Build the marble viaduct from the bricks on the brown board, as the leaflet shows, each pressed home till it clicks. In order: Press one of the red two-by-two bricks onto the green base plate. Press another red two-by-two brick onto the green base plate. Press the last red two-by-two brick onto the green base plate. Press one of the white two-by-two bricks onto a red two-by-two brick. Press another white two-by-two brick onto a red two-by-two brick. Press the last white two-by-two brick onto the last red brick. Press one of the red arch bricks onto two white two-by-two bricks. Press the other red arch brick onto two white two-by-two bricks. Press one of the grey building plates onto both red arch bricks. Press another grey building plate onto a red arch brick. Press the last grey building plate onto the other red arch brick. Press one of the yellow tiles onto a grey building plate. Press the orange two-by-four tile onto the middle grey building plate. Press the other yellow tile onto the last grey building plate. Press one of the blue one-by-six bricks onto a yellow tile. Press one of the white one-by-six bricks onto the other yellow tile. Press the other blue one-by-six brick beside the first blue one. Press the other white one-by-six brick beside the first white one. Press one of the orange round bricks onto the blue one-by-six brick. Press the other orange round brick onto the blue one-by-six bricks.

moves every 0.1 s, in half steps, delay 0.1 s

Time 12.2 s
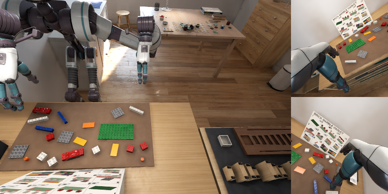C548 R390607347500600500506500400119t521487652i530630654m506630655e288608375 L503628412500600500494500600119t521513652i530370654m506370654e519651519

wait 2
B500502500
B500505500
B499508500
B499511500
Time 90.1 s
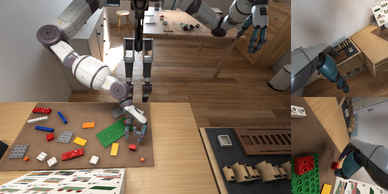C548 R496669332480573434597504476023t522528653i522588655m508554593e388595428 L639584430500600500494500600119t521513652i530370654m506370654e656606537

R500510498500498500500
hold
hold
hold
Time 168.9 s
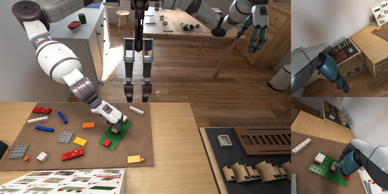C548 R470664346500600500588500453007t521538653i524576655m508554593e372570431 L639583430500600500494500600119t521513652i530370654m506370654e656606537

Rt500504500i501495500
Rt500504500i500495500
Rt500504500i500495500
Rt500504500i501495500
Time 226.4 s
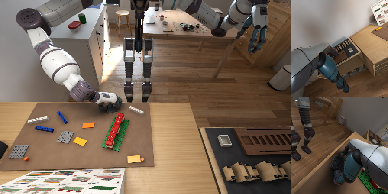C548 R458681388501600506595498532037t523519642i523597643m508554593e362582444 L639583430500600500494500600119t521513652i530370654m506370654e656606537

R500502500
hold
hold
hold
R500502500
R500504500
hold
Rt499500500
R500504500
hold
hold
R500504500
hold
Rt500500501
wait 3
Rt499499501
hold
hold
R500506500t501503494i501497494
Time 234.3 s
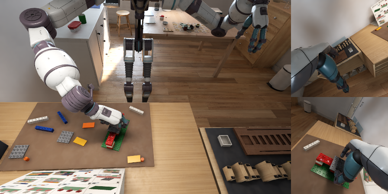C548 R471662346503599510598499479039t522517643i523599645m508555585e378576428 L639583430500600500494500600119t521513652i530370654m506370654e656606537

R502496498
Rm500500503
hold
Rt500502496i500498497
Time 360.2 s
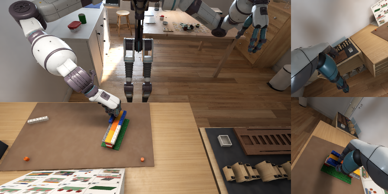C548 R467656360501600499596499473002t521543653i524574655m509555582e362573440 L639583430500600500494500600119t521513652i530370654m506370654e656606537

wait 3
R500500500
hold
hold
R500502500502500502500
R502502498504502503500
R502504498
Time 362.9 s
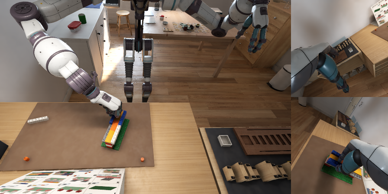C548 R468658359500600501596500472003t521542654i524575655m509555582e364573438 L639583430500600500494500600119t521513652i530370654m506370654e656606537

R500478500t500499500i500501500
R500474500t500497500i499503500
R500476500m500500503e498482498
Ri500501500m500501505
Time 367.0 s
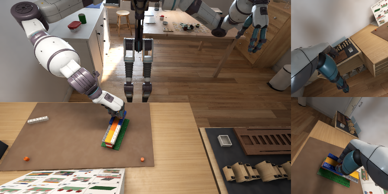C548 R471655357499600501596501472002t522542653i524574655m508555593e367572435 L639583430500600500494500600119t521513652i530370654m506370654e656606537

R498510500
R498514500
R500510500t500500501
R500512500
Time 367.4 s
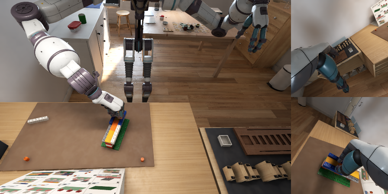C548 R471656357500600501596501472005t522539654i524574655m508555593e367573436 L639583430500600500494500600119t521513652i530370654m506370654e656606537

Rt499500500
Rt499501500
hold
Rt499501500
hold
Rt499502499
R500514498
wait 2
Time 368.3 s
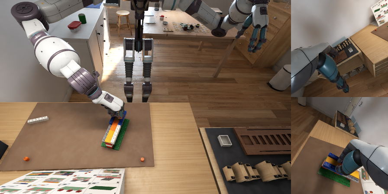C548 R471656357499600501596501472004t522541653i524574655m508555593e367573436 L639583431500600500494500600119t521513652i530370654m506370654e656606537

R502516500t498502500
R502518500
hold
R500518498t498503500
Rt498503499
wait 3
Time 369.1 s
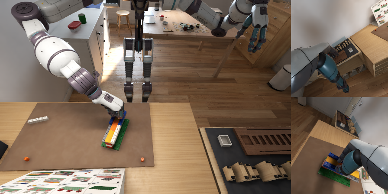C548 R471656357499600501596501472003t521542653i524574655m508555593e367573435 L639583431500600500494500600119t521513652i530370654m506370654e656606537

R502518498
hold
R502520498
R502522498
hold
Rt499502500
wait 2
R502510498
R502500498t498503501e496496501
R502492498e496492502
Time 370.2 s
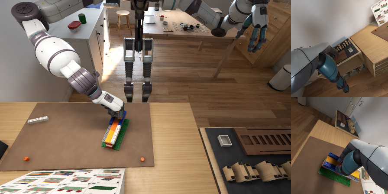C548 R471656357499600501596501472002t521542653i524574655m508555593e367573435 L639583431500600500494500600119t521513652i530370654m506370654e656606537

R502488500t499502500e496492502
R500484500
R500490502t501499500
R500490500t501498500
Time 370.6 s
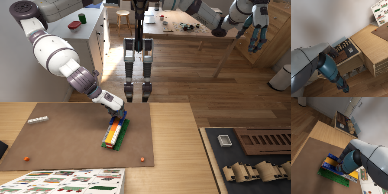C548 R471654356499600501596501472000t520544653i524574655m508555593e366571435 L639583430500600500494500600119t521513652i530370654m506370654e656606537

Rt501498500
hold
hold
hold
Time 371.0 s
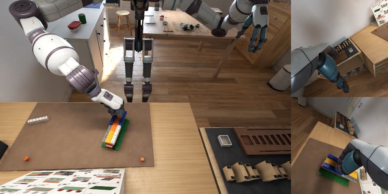C548 R471652356500600501596500472002t521542653i524574655m508555593e366571436 L639583430500600500494500600119t521513652i530370654m506370654e656606537

hold
R500504502
hold
R500504500
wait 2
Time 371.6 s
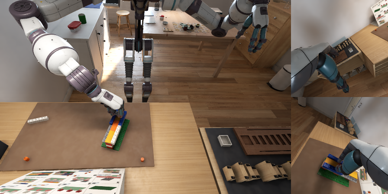C548 R471653357500600501596500472002t521542653i524574655m508555593e366571436 L639583430500600500494500600119t521513652i530370654m506370654e656606537

R502502500
R504502499
R504500499
R502500498
hold
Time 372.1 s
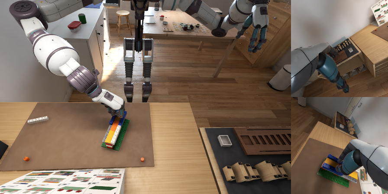C548 R472653356500600501596500473002t521542653i524574655m508555593e366571435 L639583430500600500494500600119t521513652i530370654m506370654e656606537

R500502500
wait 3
R502502500
R504504498
R504506498
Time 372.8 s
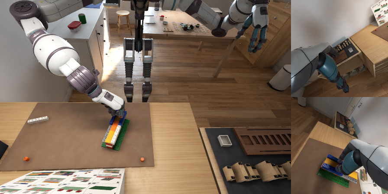C548 R472653356500600501596500472002t521542653i524574655m508555593e367571435 L639583430500600500494500600119t521513652i530370654m506370654e656606537

R502508500
R498512502
R496516502
R496516501
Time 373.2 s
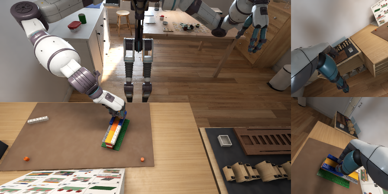C548 R473654356500600501596500473002t521542653i524574655m508555593e367572435 L639583430500600500494500600119t521513652i530370654m506370654e656606537

R496516501
R498518500t500499500
Rt500498500
R500516500500500498500
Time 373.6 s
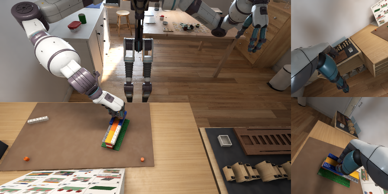C548 R472655356500600500596501472001t521543653i524574655m508555593e367572435 L639583431500600500494500600119t521513652i530370654m506370654e656606537

Rt500497501
R498516500
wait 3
R500518500t501496502
R500520500
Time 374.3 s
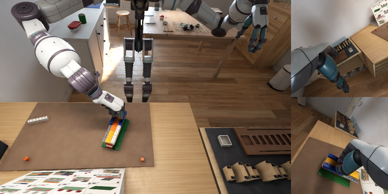C548 R472655356500600500596500472001t521543653i524574655m508555593e367573435 L639583431500600500494500600119t521513652i530370654m506370654e656606537

R498522500
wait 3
Rt500495501
hold
R500524500
hold
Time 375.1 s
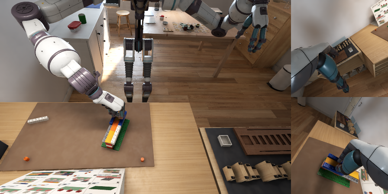C548 R472655356500600500596501472001t521543653i524574655m508555593e367573435 L639583431500600500494500600119t521513652i530370654m506370654e656606537

Rt500495501
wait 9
R498512500t500492501i499503500
R498502500
R498494500t501491501i500503500e494492503
R498488500
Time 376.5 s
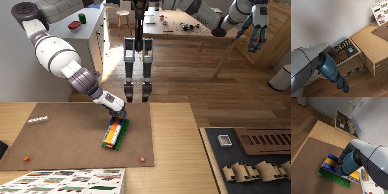C548 R472655356499600501596501472007t521538654i524576655m508555593e367573435 L639583430500600500494500600119t521513652i530370654m506370654e656606537

R500488500t500502500
Rt500504499
Rt500505499
hold
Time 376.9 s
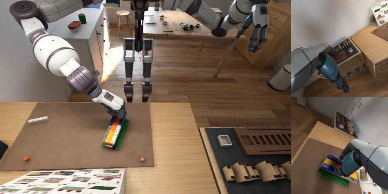C548 R472653356500600500596500472011t522534654i524577655m508555593e367571435 L639583430500600500494500600119t521513652i530370654m506370654e656606537

hold
hold
R487502510500496500500
R478504517500492500500
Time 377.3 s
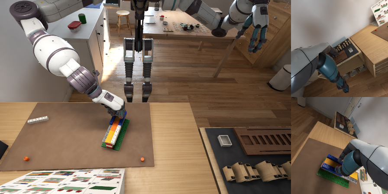C548 R472653356500600500596500472008t522538653i524577655m508555593e367571435 L639583430500600500494500600119t521513652i530370654m506370654e656606537

R478518515500492500500
R487530508
R494532503
R500524500
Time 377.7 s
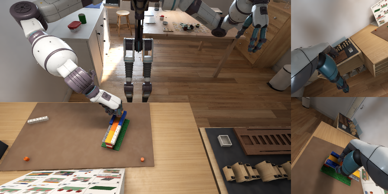C548 R468656359500600500597500477008t522538653i524577655m508555593e364573438 L639583430500600500494500600119t521513652i530370654m506370654e656606537

hold
R500504500
hold
hold
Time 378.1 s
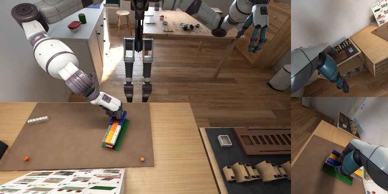C548 R468659359500600500597500477008t522538653i524577655m508555593e365575438 L639583430500600500494500600119t521513652i530370654m506370654e656606537

hold
Rt499503500i500496500
Rt499504500i500495500
Rt500504500i501494500
Rt500499500i501494500
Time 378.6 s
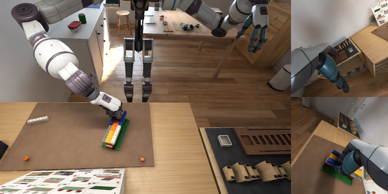C548 R468659359501600500597500477006t522539653i524576655m508555593e365575438 L639583430500600500494500600119t521513652i530370654m506370654e656606537

Rt500502499i500497499
Rt500505499i500494498m500500498
Rt501508498i501495498m500499496
hold
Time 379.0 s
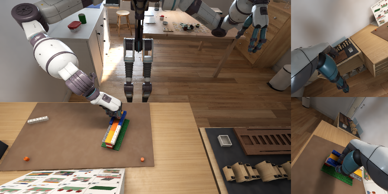C548 R468659359501600500597499477004t521540653i524573655m508555593e365575438 L639583430500600500494500600119t521513652i530370654m506370654e656606537

Rm500500496
Rm500500496
Rt500506499i501494498m500500496
Rm500500496
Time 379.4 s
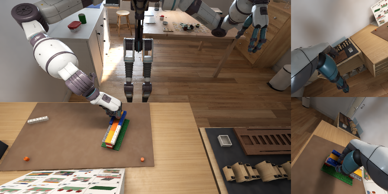C548 R468659359501600500597499477002t522541653i524573655m508554588e365575438 L639583430500600500494500600119t521513652i530370654m506370654e656606537

hold
R500502500m500501497
R500500500
R500498500
R500496500
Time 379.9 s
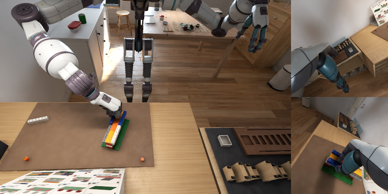C548 R468659359500600500597500477002t521541653i524573655m508555583e365575438 L639583430500600500494500600119t521513652i530370654m506370654e656606537

hold
R500496500
hold
hold
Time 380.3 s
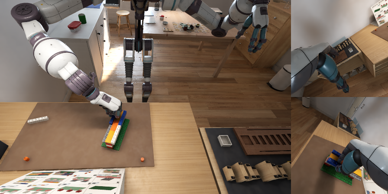C548 R468659359500600500597500477003t521541653i524573655m508555582e365574438 L639583430500600500494500600119t521513652i530370654m506370654e656606537

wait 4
R500498500
hold
hold
hold
R500502500
R500504500
hold
hold
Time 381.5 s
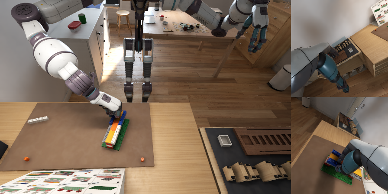C548 R468658359500600500597500477003t521541653i524573655m508555582e365574438 L639583430500600500494500600119t521513652i530370654m506370654e656606537

R500500500
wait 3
Rt500503499i500497499
Rt501500500i500499500
Rt500499500i500501500
hold
Rt500499500i500501500
Rt500499500i500501500
Rt500497500i500503500
hold
Rt500499500i499503500m500500503
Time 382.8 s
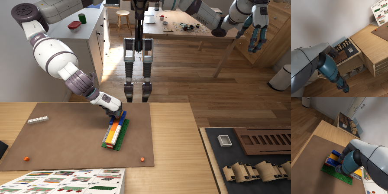C548 R468659359500600500597500477006t521538654i524575655m508555582e365575438 L639583430500600500494500600119t521513652i530370654m506370654e656606537

Rm500501504
Rt500501500m500499508
R500496500
R500490500m500499505
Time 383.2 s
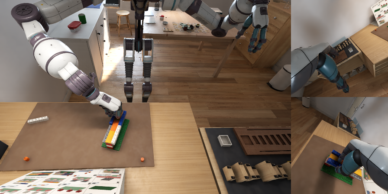C548 R468659359500600500597500477009t521537654i523578655m508555586e365575438 L639583430500600500494500600119t521513652i530370654m506370654e656606537

R500484500m500500503e500486498
R500482500
R500480500m500500502
R500488502
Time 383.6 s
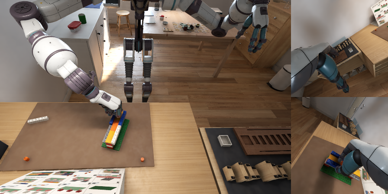C548 R468656358500600500597500477008t521538654i523578655m508554592e364572438 L639583430500600500494500600119t521513652i530370654m506370654e656606537

hold
hold
hold
R490484499500502500500
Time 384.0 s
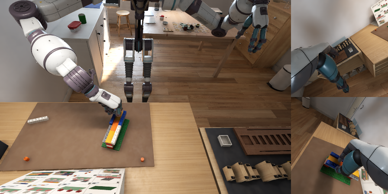C548 R468654359500600500597500477008t521538654i523578655m508554593e364572438 L639583430500600500494500600119t521513652i530370654m506370654e656606537

R474472501500506500500
R442478502500514500500
R412498505500524500500e448482549
R392510504500528500500e441484560
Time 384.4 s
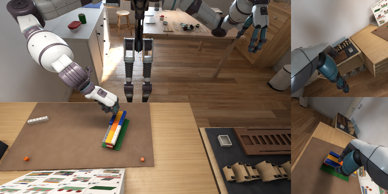C548 R462650359500600500596500472008t521538654i523578655m508554593e360570442 L639583430500600500494500600119t521513652i530370654m506370654e656606537

R388514504500528500500e446488564
R387518502500530500500e450492565
R387520502500530500500e456492562
R388524504500530502500e461494557
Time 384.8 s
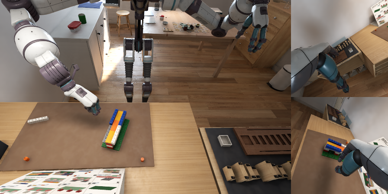C548 R438653359501600500588499452008t521538654i523578655m508554593e348567455 L639583430500600500494500600119t521513652i530370654m506370654e656606537

R389518502500530500500e465492557
R389520502500530500500e468492552
R389520502500530502500e472492550
R389522502500528502500e476494547
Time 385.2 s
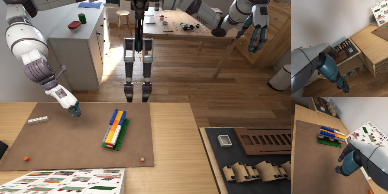C548 R414657360501600500575500433008t521538654i523578655m508554593e340565467 L639583430500600500494500600119t521513652i530370654m506370654e656606537

R391518502500528500500e478492545
R390520504500530500500e479492543
R390522504500530502500
R389518500498530502500
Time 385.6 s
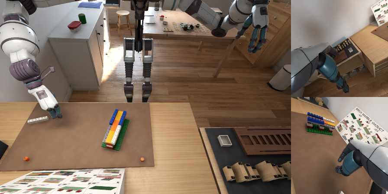C548 R391662361501600501559500419008t521538654i523578655m508554593e335564477 L639583430500600500494500600119t521513652i530370654m506370654e656606537

R391522502498530502500
R400522503500526500500
R416522503500522500500
R440524502498516502500
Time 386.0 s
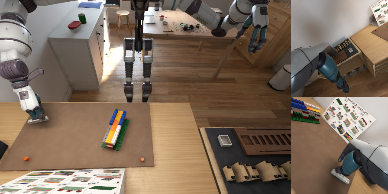C548 R368666361501600501540500408008t521538654i523578655m508554593e332564484 L639583430500600500494500600119t521513652i530370654m506370654e656606537

R466526502498510502500
R486520502
R496512501
R500506500
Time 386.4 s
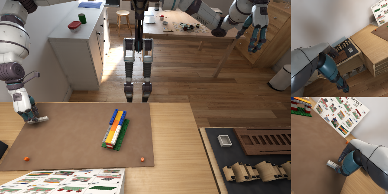C548 R359671362501600500532500405008t521538654i523578655m508554593e332565485 L639583430500600500494500600119t521513652i530370654m506370654e656606537

R500504500
R500502500
hold
hold
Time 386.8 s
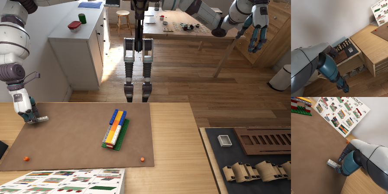C548 R358672362500600500532500405008t521538654i523578655m508554593e332565485 L639583430500600500494500600119t521513652i530370654m506370654e656606537

R496510499e503496492
R494518499502502500500
R494520499
R496520501
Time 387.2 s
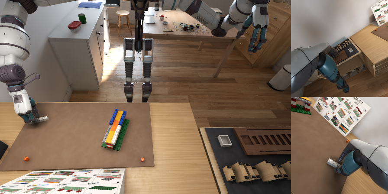C548 R358674361500600500532500405008t521538654i523578655m508554593e333565483 L639583430500600500494500600119t521513652i530370654m506370654e656606537

hold
R502504500
hold
R500502500
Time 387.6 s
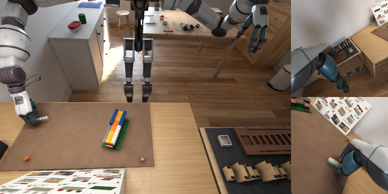C548 R358676361500600501531501405008t521538654i523578655m508554593e333566482 L639583430500600500494500600119t521513652i530370654m506370654e656606537

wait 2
Rt500503500i500497500
Rt500506500i501494500
Rt500506500i501494500
Rt500506500i501493500
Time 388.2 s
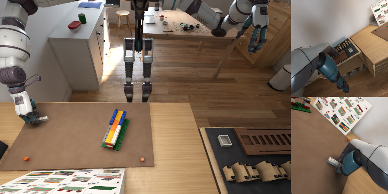C548 R357677361500600501531501405004t521540654i524576655m508554593e333566482 L639583430500600500494500600119t521513652i530370654m506370654e656606537

Rt500504499i500496499m500500499
Rt501506497i501493497m500500496
Ri501494497
Rm500500496
